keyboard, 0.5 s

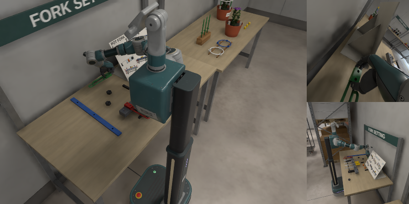R -323 997 1295, -1 100 -1, 67 1 74, 43, tips 15 17 124, 24 75 125, 6 75 125, -10 43 56, -22 42 51. Base. Camera 1074, 0 70 71, 100 0 0

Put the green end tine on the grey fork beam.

> x15 B -51 26 0.0
